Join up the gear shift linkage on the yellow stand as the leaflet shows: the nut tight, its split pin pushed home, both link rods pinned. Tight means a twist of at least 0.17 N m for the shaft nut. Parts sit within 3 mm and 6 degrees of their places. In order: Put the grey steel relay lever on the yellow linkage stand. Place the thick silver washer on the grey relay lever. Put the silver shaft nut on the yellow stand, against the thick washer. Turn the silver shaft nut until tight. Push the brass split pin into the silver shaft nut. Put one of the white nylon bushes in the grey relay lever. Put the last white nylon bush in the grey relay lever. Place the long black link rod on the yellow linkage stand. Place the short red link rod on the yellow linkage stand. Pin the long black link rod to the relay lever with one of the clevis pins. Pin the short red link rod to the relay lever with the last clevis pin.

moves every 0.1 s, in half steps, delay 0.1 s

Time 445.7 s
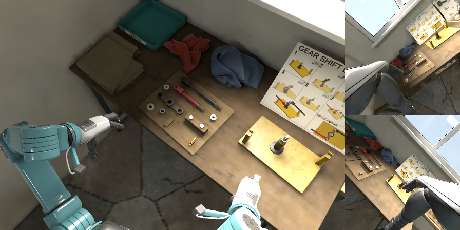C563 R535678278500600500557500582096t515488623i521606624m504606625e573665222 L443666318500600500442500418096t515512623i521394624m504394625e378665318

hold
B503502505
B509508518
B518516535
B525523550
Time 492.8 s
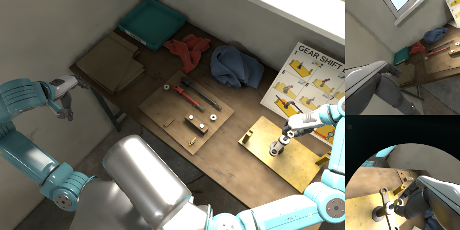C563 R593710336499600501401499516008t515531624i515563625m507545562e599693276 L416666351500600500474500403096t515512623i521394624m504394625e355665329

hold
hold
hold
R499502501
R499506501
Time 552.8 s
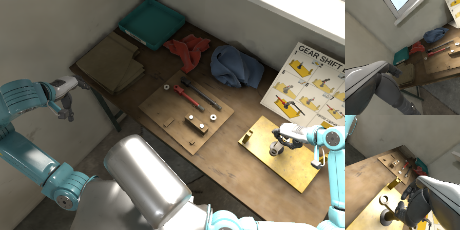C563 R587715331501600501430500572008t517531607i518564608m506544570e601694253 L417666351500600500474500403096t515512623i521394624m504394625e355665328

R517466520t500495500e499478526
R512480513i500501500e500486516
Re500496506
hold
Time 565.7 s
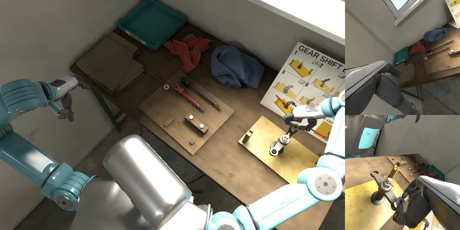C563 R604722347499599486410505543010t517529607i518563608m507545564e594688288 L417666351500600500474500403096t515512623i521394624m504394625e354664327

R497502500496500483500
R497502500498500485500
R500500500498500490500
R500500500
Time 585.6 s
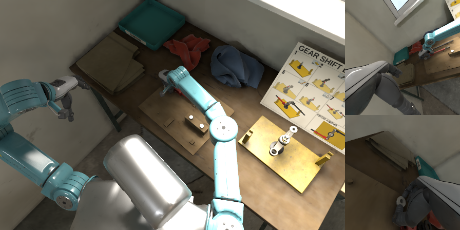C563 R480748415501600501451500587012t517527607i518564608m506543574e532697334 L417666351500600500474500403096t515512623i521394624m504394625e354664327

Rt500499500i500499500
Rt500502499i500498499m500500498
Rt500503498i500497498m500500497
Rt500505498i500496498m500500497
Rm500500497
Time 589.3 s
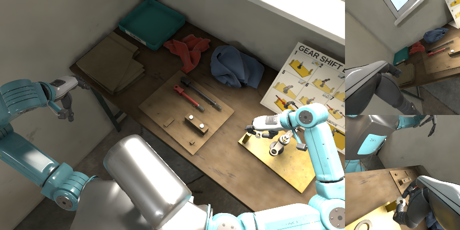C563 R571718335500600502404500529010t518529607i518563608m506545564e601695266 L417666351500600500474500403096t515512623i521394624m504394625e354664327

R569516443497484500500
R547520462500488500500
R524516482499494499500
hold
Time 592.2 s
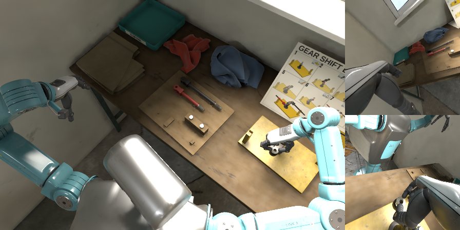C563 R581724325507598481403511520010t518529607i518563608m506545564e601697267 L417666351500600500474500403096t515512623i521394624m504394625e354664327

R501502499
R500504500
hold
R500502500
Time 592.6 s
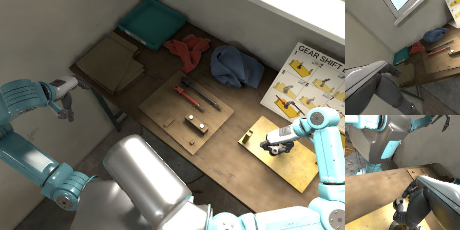C563 R581725325508598481403511520010t518529607i518563608m506545564e601697267 L417666351500600500474500403096t515512623i521394624m504394625e354664327

R500504500
hold
R500500500
hold
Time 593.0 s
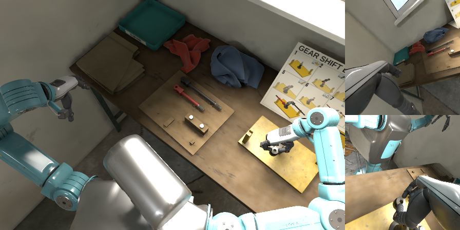C563 R581725325507598481403511520010t517529607i518563608m506545564e601697267 L417666351500600500474500403096t515512623i521394624m504394625e354664327

hold
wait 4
R499500499
R500500497
hold
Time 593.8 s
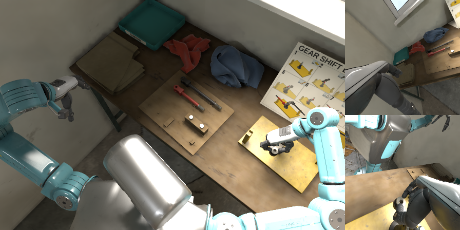C563 R581725325507598481403511520010t517529607i518563608m506545564e601697267 L417666351500600500474500403096t515512623i521394624m504394625e354664327

R500502500
R500504500
R500504500
R500504500
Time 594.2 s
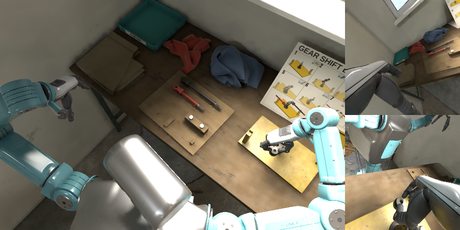C563 R581725325507598481403511520010t517529607i518563608m506545564e601697267 L417666351500600500474500403096t515512623i521394624m504394625e354664327

R500504500
R499504499
R499504499t500502497i501496499
R499506499
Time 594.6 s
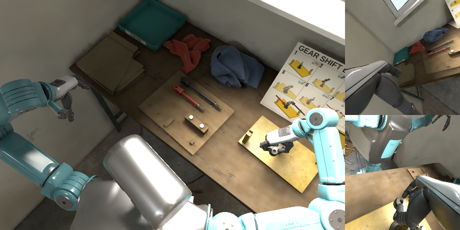C563 R581726325508598481403511520010t517529607i518563608m506545564e601697267 L417666351500600500474500403096t515512623i521394624m504394625e354664327

R499508499
hold
R500498500
hold
hold
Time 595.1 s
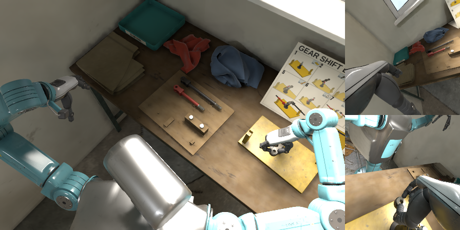C563 R581726325507598481403511519010t517529606i518563608m506545564e601697267 L417666351500600500474500403096t515512623i521394624m504394625e354664327

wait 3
Rt500501499i500498499
Rt500501500i500499500
Rt500499500i500501500
Rt500498500i500502500
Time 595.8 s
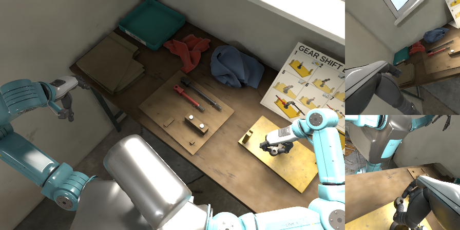C563 R581726325507598481403511520010t517529606i518563609m506545564e601697267 L417666351500600500474500403096t515512623i521394624m504394625e354664327

Rt500497500i500503500
Rt500496500i500504500m500500501
Rt499491502i499509500m500499505
Rt500494500i499507499m500499507
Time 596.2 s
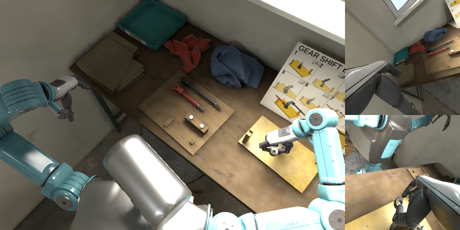C563 R581726325507598481403511520015t517525606i518567609m506544564e601697267 L417666351500600500474500403096t515512623i521394624m504394625e354664327

Rm500499507
Rt500500499m500500505
Rm500500503
Rm500500502
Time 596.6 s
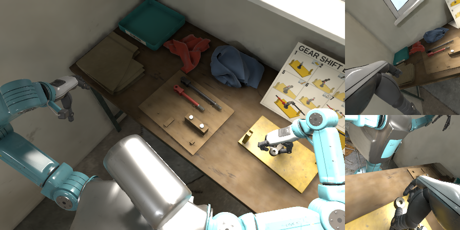C563 R581726325507598481403511520023t517520606i517573608m506543573e601697267 L417666351500600500474500403096t515512623i521394624m504394625e354664327

R499492499
R497478500i499500500
R497462500504500501500
R501454501510498504500
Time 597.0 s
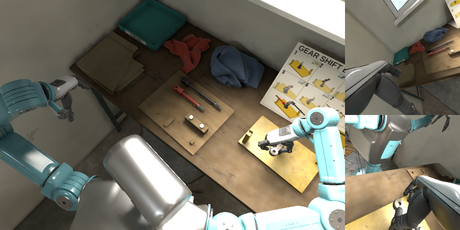C563 R580722325507598482403511520023t517520606i516573608m506543574e601696267 L417666351500600500474500403096t515512623i521394624m504394625e354664327

R504452498516498506500
R504450496522500509500
R502456494522500509500
R501464496517498507500
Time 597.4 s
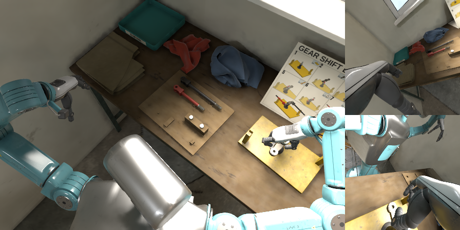C563 R581712325502600496402503520023t517521606i516573608m506543574e601695264 L417666351500600500474500403096t515512623i521394624m504394625e354664327

R500476497512498505500
R500490497506500502500
hold
R500500500
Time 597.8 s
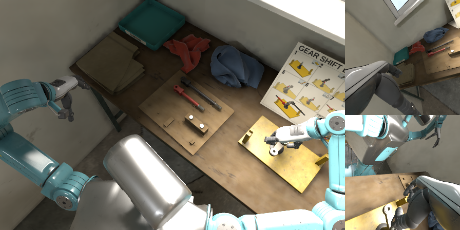C563 R581709325500600501402500520023t517520606i516573608m506543574e601695263 L417666351500600500474500403096t515512623i521394624m504394625e354664327

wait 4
Rt500499501i500501502m500500501
Rt501496508i500507509m499501510
Rt503486516i501519516m498508530
Rt502475516i505527514m499535547
Rt498472509i505524507m500555540
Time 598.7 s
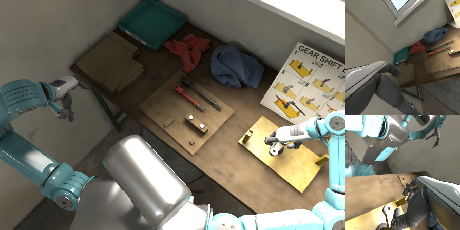C563 R581709325500600501402500519039t518512618i516587621m506545594e601695263 L417666351500600500474500403096t515512623i521394624m504394625e354664327

Rt498481502i506513501m501553522
Rt497491499m502534504
Ri503501500m501515499
hold
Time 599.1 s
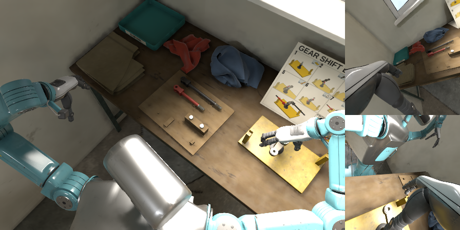C563 R581709325500600501402500519096t516489623i523606624m506601626e601695263 L417666351500600500474500403096t515512623i521394624m504394625e354664327

hold
R488506519500512500500t500509501i500495501m500494500
R473512540500526500500t500515501i500490501m500488500
R455518559500542500500t500515501i500488501m500487500
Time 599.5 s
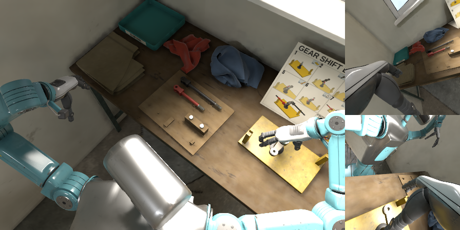C563 R579710328500600501403500525095t515493624i524603625m506603625e601695264 L417666351500600500474500403096t515512623i521394624m504394625e354664327

R446520570500552500500t500512500i500488500m500487500
R440522577501558501500t500512500i500489500m500488500
R438524582503560500500t500513500i500489500m500488500e497494524
R434524583503562500500t500513500i500489500m500488500
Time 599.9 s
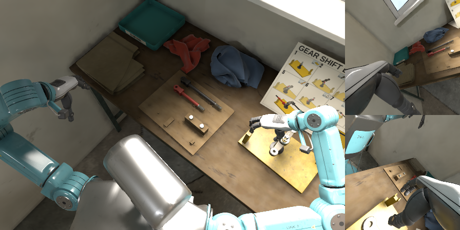C563 R568714342500600500419500558063t515509624i524587626m506587625e601695268 L417666351500600500474500403096t515512623i521394624m504394625e354664327

R434522583503562500500t500511500i500489500m500488500
R433522582501562501500t500509500i500488500m500488500
R434522581501562501500t500504500m500493500
R433520579503562500500t500508498i499495499m500496499
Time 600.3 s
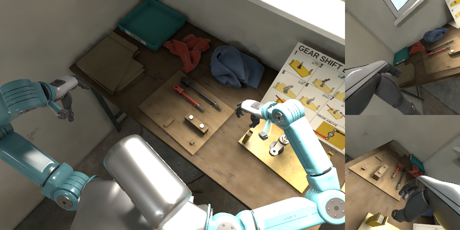C563 R555719359501600500451501587036t515522625i524574626m506572625e598693281 L417666351500600500474500403096t515512623i521394624m504394625e354665327

R433518582503560500500t499500500i500497500m500499500
R434518581503560500500t500501500i500498500
R436520582503562500500t501514496i499491498m500493498
R436522585501562499500t500501500i500498500m500499500e425480602
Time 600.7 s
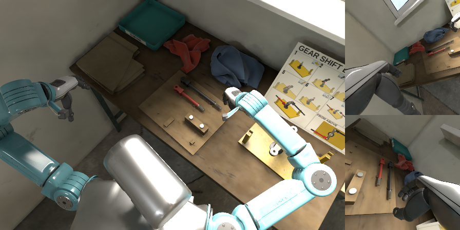C563 R542723376501600500492500600030t515525624i524569625m506570625e588691300 L417666351500600500474500403096t515512623i521394624m504394625e354664327

R436522588501562499500t500506499i500497499m500497499
R434520583501562499500t501513496i500493498m500493498
R433520582503562500500t500500501i500499500m500499500
R435524579501562499500t500493502i500503501m500502502
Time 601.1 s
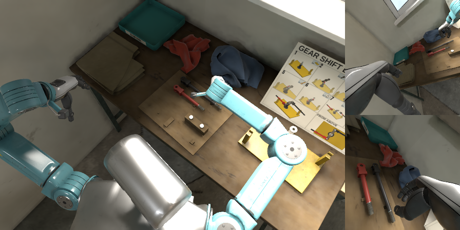C563 R528727393501600499535501594010t516537621i523562623m506563623e568688320 L417666351500600500474500403096t515512623i521394624m504394625e354665327

R439530575501558499500
R455530557501548499500
R473524537501536499500
R490514518501522499500
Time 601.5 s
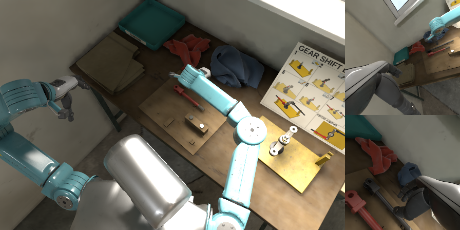C563 R518733406500600498566501575025t515527624i523567625m506567626e545690331 L417666351500600500474500403096t515512623i521394624m504394625e354665327

hold
hold
hold
hold
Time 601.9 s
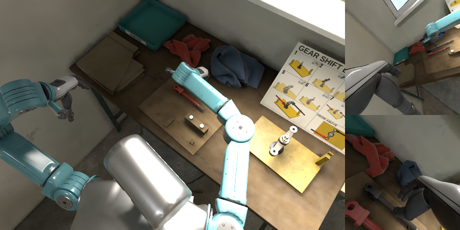C563 R517734408501600499571500570025t515527624i523567625m506567626e543691332 L417666351500600500474500403096t515512623i521394624m504394625e354665327

hold
hold
R500514497e505500497
R502528494
R504538496
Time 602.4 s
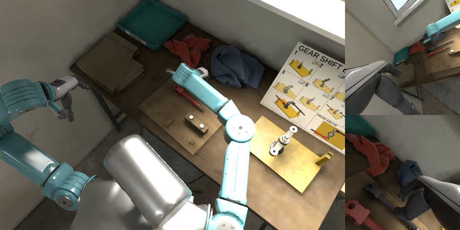C563 R517737407501600499571500570025t515527624i523567625m506567626e544691332 L417666351500600500474500403096t515512623i521394624m504394625e354665327

R504538498
R501534499
R500530500
R500518500
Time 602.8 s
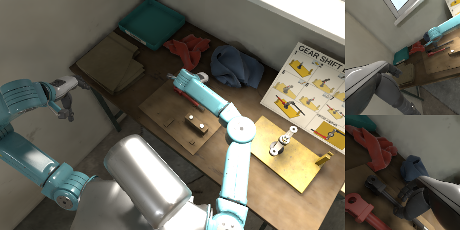C563 R518744407501600499571500570025t515527624i523567625m506567626e545695332 L417666351500600500474500403096t515512623i521394624m504394625e354665327

hold
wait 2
Rt500505500i500496500m500495500
hold
Rt500505500m500494500
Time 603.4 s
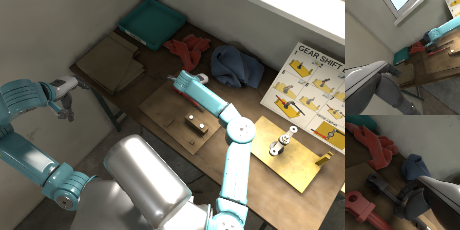C563 R518745407501600499571500570024t515527624i523566625m506566626e545696332 L417666351500600500474500403096t515512623i521394624m504394625e354665327

Rt500505500i500496500m500494500
Rt499500500m500494500
Rt500499500i500496501m500494500
Ri500496500m500494499
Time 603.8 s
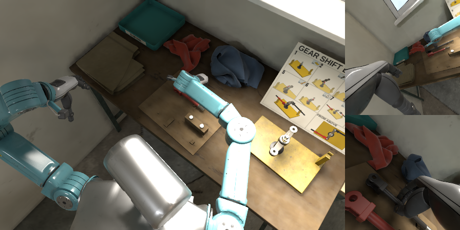C563 R517745407501600499571500570013t515531625i523561625m506558626e545696332 L417666351500600500474500403096t515512623i521394624m504394625e354665327

Ri500495500m500500499
Ri500494500
Ri500495500
Rt500505499i500498499m500497499
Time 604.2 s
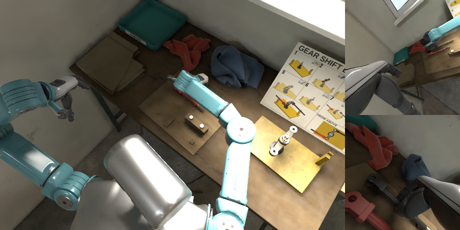C563 R518745407501600499571500570012t515530625i524557626m506557625e545696332 L417666351500600500474500403096t515512623i521394624m504394625e354665327

Rt501513497i499495497m500494498
Rt502520494i498492496m500491496
R497498500t502521493i498491496m499491496
R499482501i498490496m499490496
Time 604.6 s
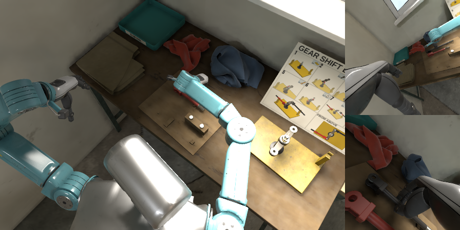C563 R518745407501600499571500570008t515532624i524556625m507556625e545696332 L417666351500600500474500403096t515512623i521394624m504394625e354665327

R500464503
R505448497
R515442489
R534438477e539464483
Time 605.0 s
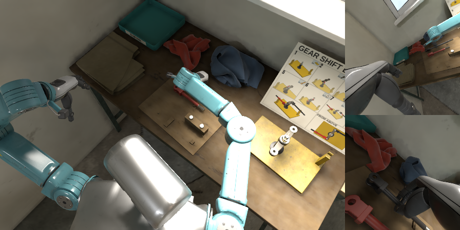C563 R518738407501600499571500570008t516532624i524555625m506556625e546692331 L417666351500600500474500403096t515512623i521394624m504394625e354665327

R550438464499500499500e557462475
R561432455e566462468
R565428454499500499500e564464463
R566426452e560464459
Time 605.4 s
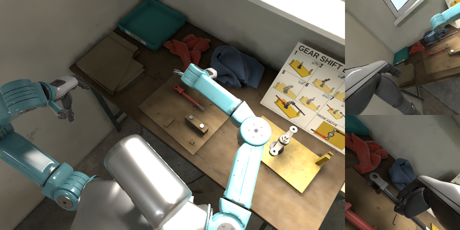C563 R528725399502600499571500571008t516532624i524555625m506556625e559684325 L417666351500600500474500403096t515512623i521394624m504394625e354665327

R565428451499500499500e556466458
R564430452e550468459
R564430455497500497500e546470458
R568430453e544472456
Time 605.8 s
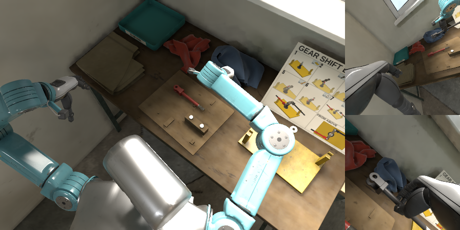C563 R542711389502600498571499571008t516533624i524555625m506556625e570678316 L417666351500600500474500403096t515512623i521394624m504394625e354664327

R571438450e545478452
R577458446499502499500e552480442
R581478438499502499500e554482430
R581494433496500499500i498491497m499490495e556496427
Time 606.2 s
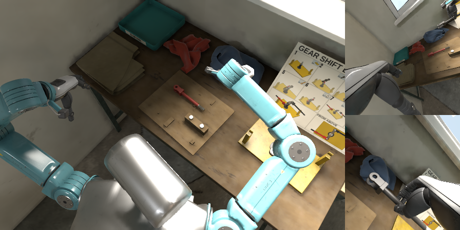C563 R557700379504600498571499570008t516533624i524555625m506556625e581674303 L417666351500600500474500403096t515512623i521394624m504394625e354664327

R580500437
R581496436499500499500
R582496434
R583498437499502499500
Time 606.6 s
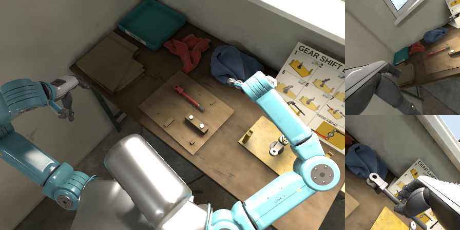C563 R574700365505600496571499570008t516533624i524556626m506556625e592677288 L417666351500600500474500403096t515512623i521394624m504394625e354665327

R583500440
R581496438497500497500e528518426
R581492438e523516429
R584492438e519520434
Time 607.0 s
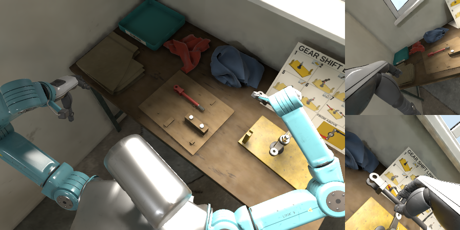C563 R591700352506600495571499570008t516533624i524556626m506555625e598682273 L417666351500600500474500403096t515512623i521394624m504394625e354664327

R586494440499500499500e514524435
R585496437
R581498436497502497500
R584498435
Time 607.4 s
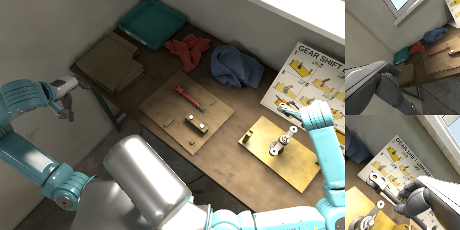C563 R609699339506600494571499570008t516533624i524556626m506555625e600687260 L417666351500600500474500403096t515512623i521394624m504394625e354665327

R584506438m499489494
R576526447499500499500
R558550458
R531574474497500497500
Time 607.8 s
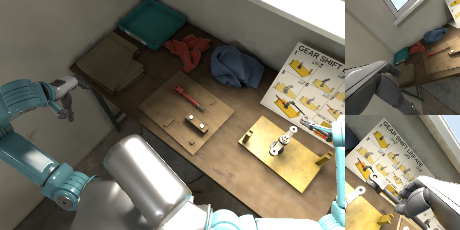C563 R625703327507599493571499570008t516533624i524556626m505555625e601694250 L417666351500600500474500403096t515512623i521394624m504394625e354665327

R509584490
R497576497
R494558500
R497530500
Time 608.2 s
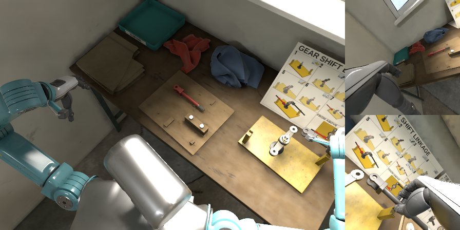C563 R627719325508599492572500570008t516533624i524556626m505555625e600698243 L417666351500600500474500403096t515512623i521394624m504394625e354665327

R499510501
hold
hold
hold
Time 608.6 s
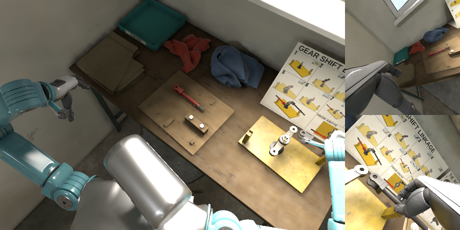C563 R627722325508599492572500570008t516533624i524556626m505555625e600699243 L417666351500600500474500403096t515512623i521394624m504394625e354665327

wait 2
R497498500503498500500t500520493
R494500500506494500500
R493500502507492501500
R493502505507494501500
